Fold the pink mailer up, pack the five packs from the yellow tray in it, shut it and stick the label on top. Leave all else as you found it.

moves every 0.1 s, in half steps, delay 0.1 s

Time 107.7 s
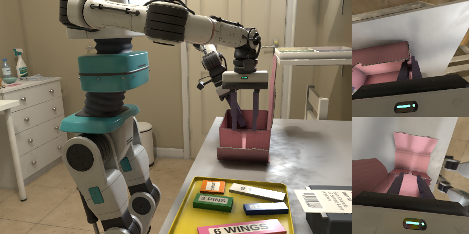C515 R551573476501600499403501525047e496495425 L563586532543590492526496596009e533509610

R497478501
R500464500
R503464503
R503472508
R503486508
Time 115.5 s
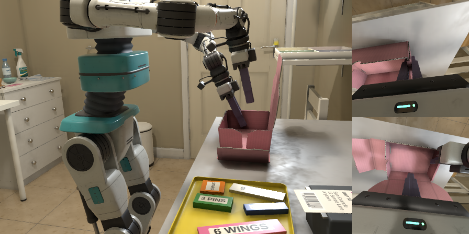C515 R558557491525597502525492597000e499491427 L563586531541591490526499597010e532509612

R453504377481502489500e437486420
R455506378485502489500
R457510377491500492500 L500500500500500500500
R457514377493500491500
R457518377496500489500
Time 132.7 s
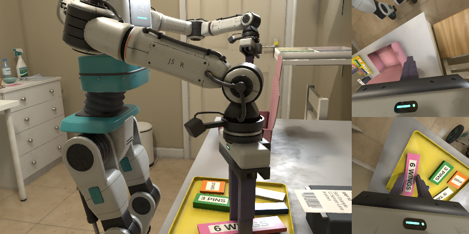C515 R527587373500600499487501599038e461496399 L572554556491594468548532581000e526497632

R508436552500486500500
R514454589502476501500
R517472612501470503500
R517480621500468500500e513488501
R517482623502466501500
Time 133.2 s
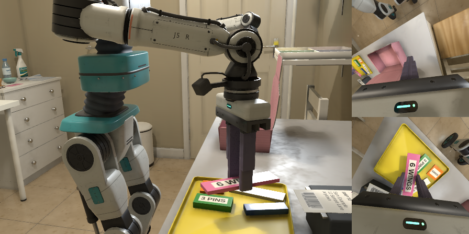C515 R531574394500600499468501595038e457491397 L572554556491594468548532581000e526497632

R517480621502466501500
R520480620502468501500
R520480620502468501500
R517480621502468501500
R519482622502468501500e558494527
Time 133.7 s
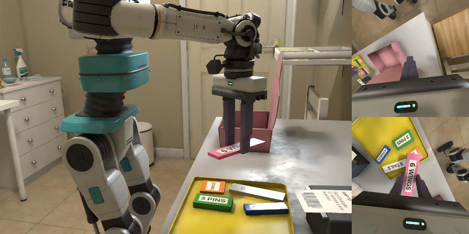C515 R536569428500600499440501580038e465490400 L572554556491594468548532581000e526497632

R521484622500466500500
R524486621500468500500
R525490622502470501500
R527494623502470501500
R527498623501470498500e574502571
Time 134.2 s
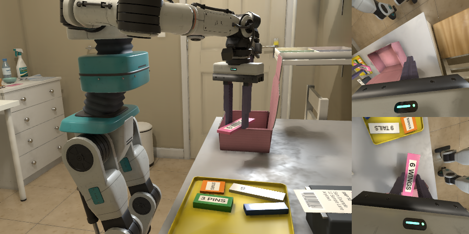C515 R542565461500600499419500558038e484491411 L572554556491594468548532581000e526497632

R530500622501470498500e571498579
R531500620503470499500
R531502620503470499500
R527502608501474498500
R521504588501478498500
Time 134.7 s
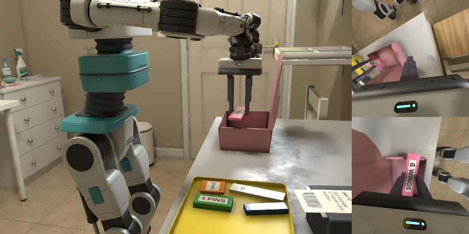C515 R550565495500600500405500533038e503492433 L572554556491594468548532581000e526497632

R512508558501486498500
R506512527501494498500
R502510505
R501506498
hold
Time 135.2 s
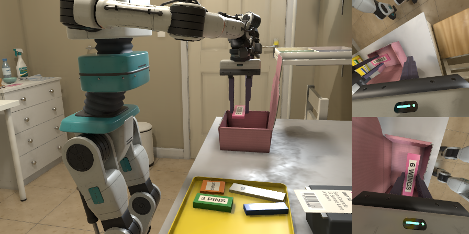C515 R553567505501600500403501524038e508493445 L572554556491594468548532581000e526497632

R500500500
hold
R500510500
R501532498
R501554498e500520509
R500568500
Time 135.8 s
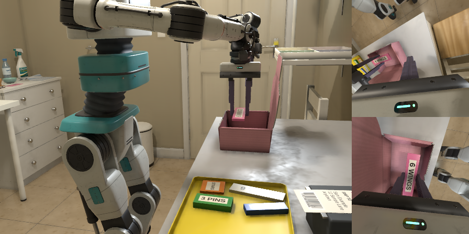C515 R553571505501600499403501524038e507495445 L572554556491594468548532581000e526497632

R499568502
R499560502
R500544500
R501532498
R500518500
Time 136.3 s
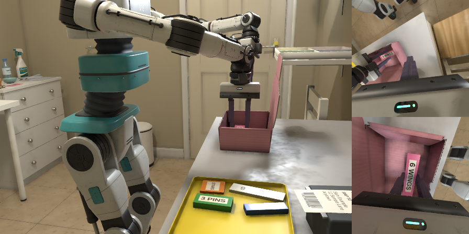C515 R553588505501600499403501524038e506504448 L572554556491594468548532581000e525497632

R500510500
hold
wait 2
R500500500500500500514
R500500500500500500511
hold
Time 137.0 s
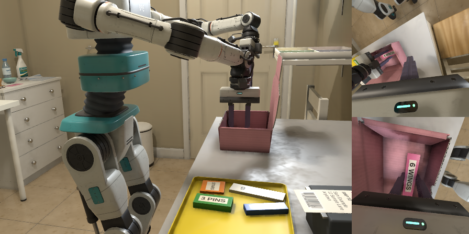C515 R553590505501600500403501524038e506505448 L572554556491594468548532581000e526497632

hold
R500488500
R500466500
R501436498500502500500
R499408493499506502500e507450483
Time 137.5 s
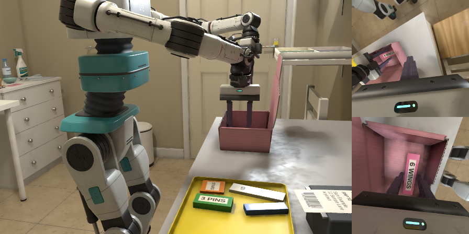C515 R553587505501600500403501524049e506503448 L572554556491594468548532581000e526497632

R495402476499518502500e499444467
R488414447500536500500
R482440420500548500500
R480472400499550502500
R482494392501550503500
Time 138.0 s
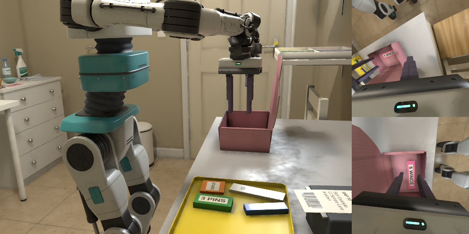C515 R551564494501600499412502547049e503491435 L572554556491594468548532581000e525497632

R481502389501550503500e446498424
R483500388499550502500e443490430
R487500390500550500500
R492504392500552500500
R494506393499554502500
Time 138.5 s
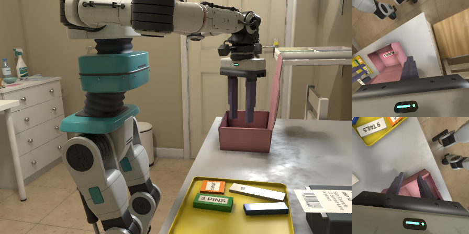C515 R546563464501600500444501583049e488490415 L572554556491594468548532581000e525497632

R498506394499556502500
R500508395499558502500
R500508395497558501500e465494476
R500506393498556499500e466494479
R500504393500556500500e469498482
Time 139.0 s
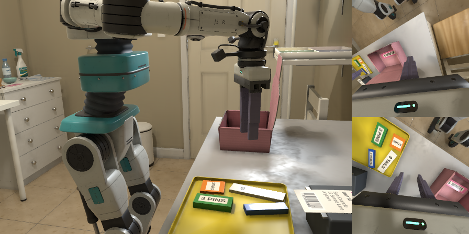C515 R545565431499600499500501600049e474490404 L572554556491594468548532581000e525497632

R500506395500556500500e475500487
R503508408498550499500e488500493
R502512425498542499500
R501514452498526499500
R501514478498510499500
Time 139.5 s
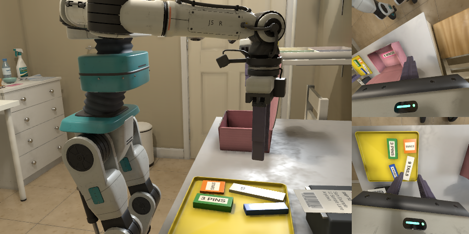C515 R545567408499600500543500590049e471491403 L572554556491594468548532581000e525497632

R500512496
hold
R500502500500500500500
R500500500
hold
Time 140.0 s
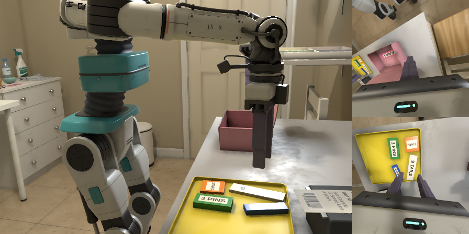C515 R545570405500600500547500588049e471491403 L572554556491594468548532581000e526497632

R498504504500500500504
R495512507
R495526507
R497542503
R499554502
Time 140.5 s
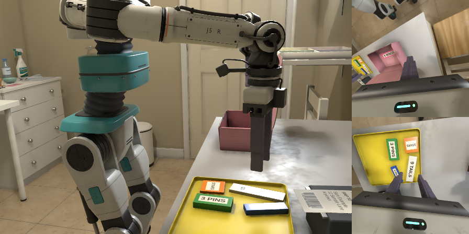C515 R544572407499600500547501588053e470493403 L572554556491594468548532581000e526497632

R499560502
R500554500
R500542500
R502530501500500500503
R500520500
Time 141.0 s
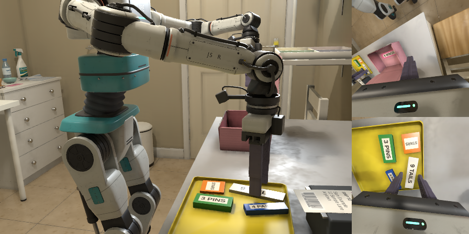C515 R544587407499600500547500588053e472499405 L572554556491594468548532581000e526497632

R500510500
R500504500498500499494
hold
hold
R500500500500500500504
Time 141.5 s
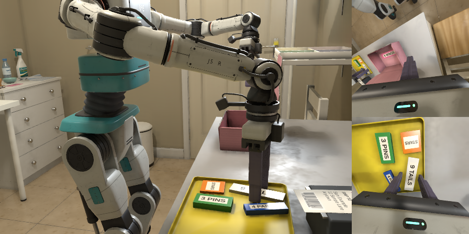C515 R544590407499600499547501588056e472500405 L572554556491594468548532581000e526497632

hold
hold
hold
R500500500500500500475
hold
hold
